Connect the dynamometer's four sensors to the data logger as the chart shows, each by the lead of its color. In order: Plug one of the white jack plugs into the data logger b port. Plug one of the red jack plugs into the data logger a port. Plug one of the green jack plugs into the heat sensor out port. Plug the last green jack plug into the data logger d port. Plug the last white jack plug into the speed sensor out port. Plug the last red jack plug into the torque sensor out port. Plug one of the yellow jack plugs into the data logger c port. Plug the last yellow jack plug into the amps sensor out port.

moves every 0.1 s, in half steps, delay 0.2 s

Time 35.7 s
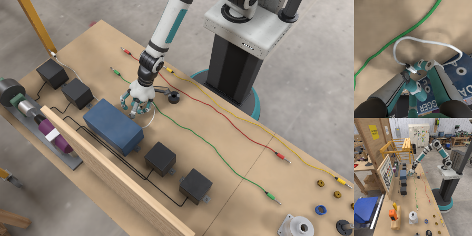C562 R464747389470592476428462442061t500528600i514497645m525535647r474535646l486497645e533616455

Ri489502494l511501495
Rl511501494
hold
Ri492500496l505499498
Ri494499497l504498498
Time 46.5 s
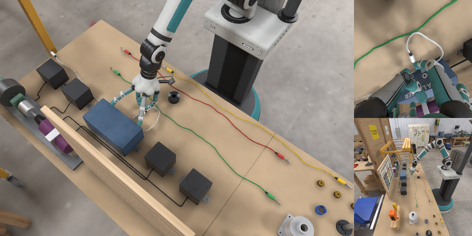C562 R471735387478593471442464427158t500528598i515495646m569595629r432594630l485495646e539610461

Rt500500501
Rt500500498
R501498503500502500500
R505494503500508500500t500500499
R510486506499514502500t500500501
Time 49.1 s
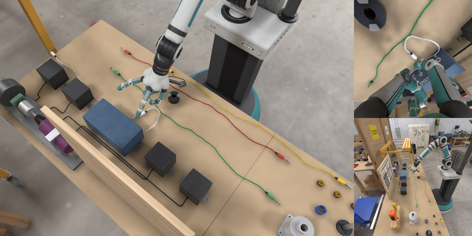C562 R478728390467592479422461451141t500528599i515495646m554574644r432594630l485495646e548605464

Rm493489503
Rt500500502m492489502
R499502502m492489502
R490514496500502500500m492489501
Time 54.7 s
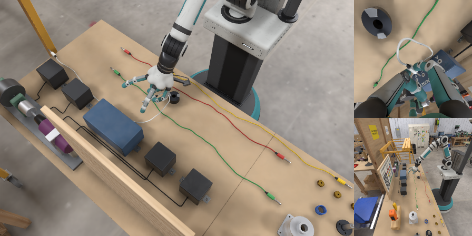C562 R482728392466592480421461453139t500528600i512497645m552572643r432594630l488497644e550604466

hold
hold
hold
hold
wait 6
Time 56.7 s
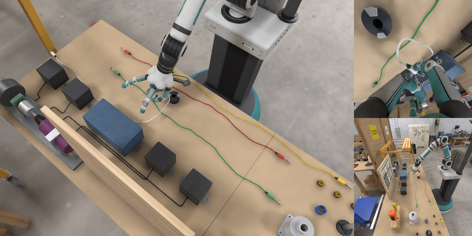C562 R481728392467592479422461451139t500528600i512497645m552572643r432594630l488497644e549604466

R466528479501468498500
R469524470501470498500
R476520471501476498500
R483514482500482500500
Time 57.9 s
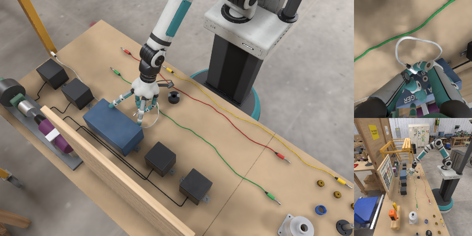C562 R470739386477593471442463427141t500528600i512497645m551571643r430597628l488497644e537612458

R513490517m510508494r501499501
R507492511m512503495
Rt500500499m509502497
R501498503m504503498
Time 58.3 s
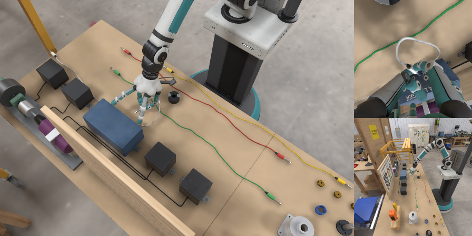C562 R472737388477593471442463428149t500528600i512498645m557583638r431596629l488497644e539610460

Rm501504498
Rm500502500
Rt500500501m501504498
Rm502503498
Rt500500498m502504497
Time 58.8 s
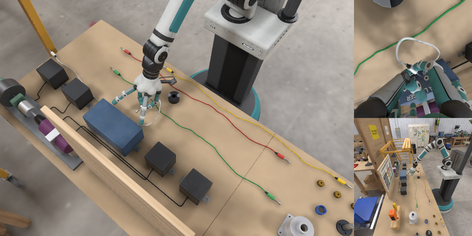C562 R472737388477593471442463428153t500528599i512498645m564587635r431596629l488497644e539610461

Rm502503498
Rt500500499m502503498
Rm502503498
Rt500500502m502503498
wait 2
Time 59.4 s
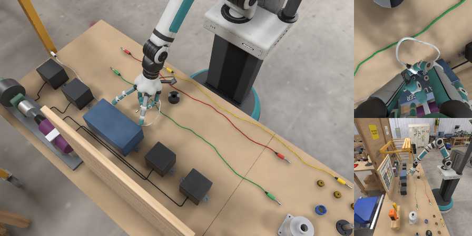C562 R472737388477593471442463428157t500528598i512498645m567592632r431596629l488497644e539610461

hold
R494500494
R488504486
R486506484
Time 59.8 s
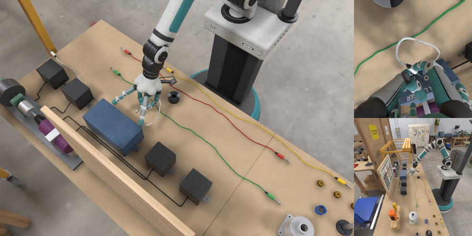C562 R472737388477593471442463428158t500528599i512498645m568594630r431596629l488497644e539610461

R487504487
R493502493
hold
hold
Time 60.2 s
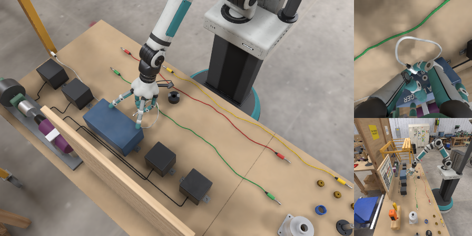C562 R469738385477593471441463428158t500528599i512498645m568594630r431596629l488497644e537612458

hold
R495496490
R489494479
R486496480
R488498486
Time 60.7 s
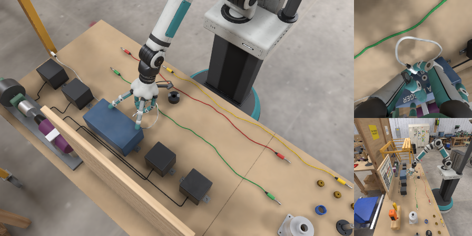C562 R468738383477593471441463428158t500528599i512498645m568594630r431596629l488497644e536614457

R489500491
R490502494
R488500493
R488498493
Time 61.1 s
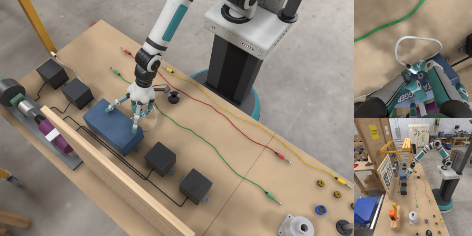C562 R466738380477593472442463428158t500528599i512498645m568594630r431596629l488497644e535615455

R488498493
R491498492
R496498495
R498498499
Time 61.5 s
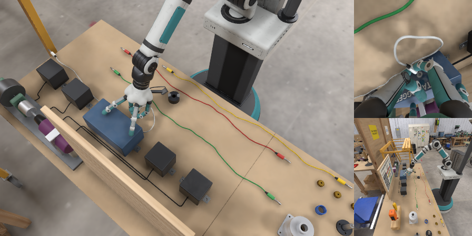C562 R464738378477593471442463428158t500528599i512497645m568594630r431596629l488497644e533617454

R497498501
hold
hold
Rt500500499i505498500m501501499l495498500
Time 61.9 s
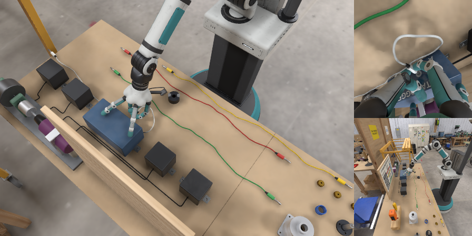C562 R463738377477593471442463428158t500528599i512496645m568594630r431596629l488496644e533617453

Rt500501500m502502498
Rt500500501i505499500l495499500
Rm501500500
Rt500499498i500500501m500499500l500500501
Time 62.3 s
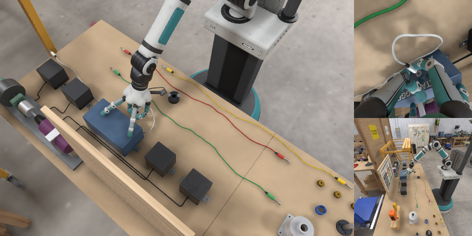C562 R463738377477593471442463428158t500528599i515495645m569595629r431596629l485495644e533617453

Ri498500501m499499501l502501501
Rt500500499i498501501l503501501
Rl502501501
Rt500500501i499500501
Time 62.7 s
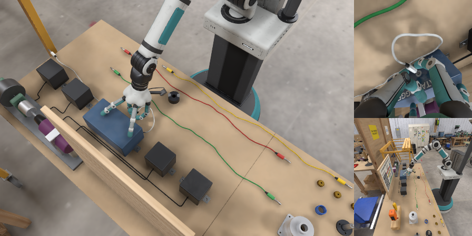C562 R463738377477593471442463428158t500527598i516494646m569595629r431596629l484495645e533617453

Rt500500502l500500501
Rt500500501
Rt500500498
R502498504t500500498
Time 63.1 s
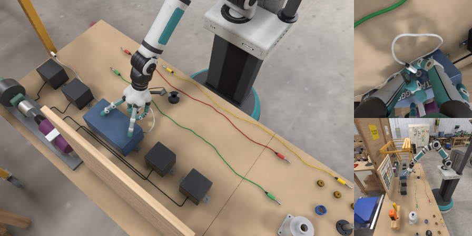C562 R463738377477593471442463428158t500528599i515495647m569595629r431596629l485495647e533617453

R507500511t500500499
R514500520t500500501
R518500525t500500502
R517500522t500500502
R512502514
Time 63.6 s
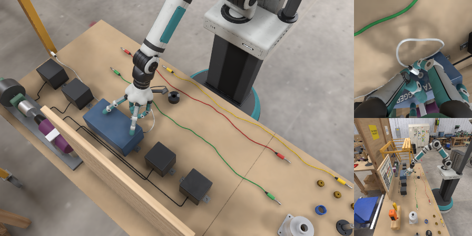C562 R465739379477593471441463428158t500528598i515495647m569595629r431596629l485495647e534616454

Rt500500498
Rr501498501
Rt500500499m500498501r501497502
Rt500500501i494502500r501496503l506502500
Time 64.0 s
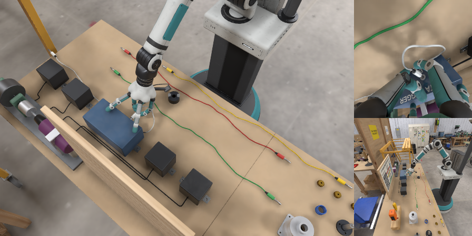C562 R467739382477593471442463428158t500528598i515495647m569596629r431596629l485495647e535614456

R501498503500500500500i491503497m500498502l509503497
Rt500500502i490504495r500498501l510503496
Ri489504493m500499501l511503494
Rt500500499i488504493m499499501r500499501l512503493
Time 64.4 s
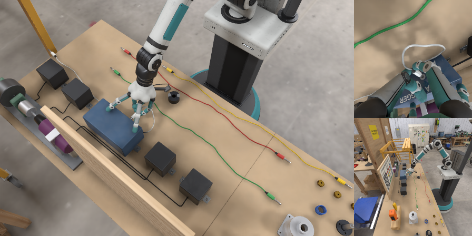C562 R467739382476593471442462428158t500528599i510497646m569595629r431594630l490497646e535614456

Ri488503493m499500500r500501500l511503493
R499500502m498499501r500501499
hold
hold
hold
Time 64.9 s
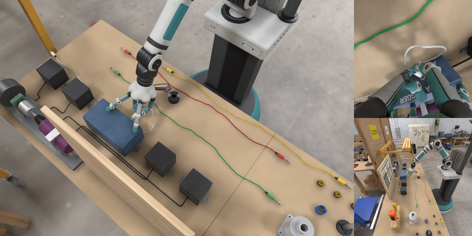C562 R467739382476593471442463428158t500528598i509498645m569595629r431595629l492498645e535614456

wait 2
R494496494
R490494489
R485492486
R485492486t500500501m501501499
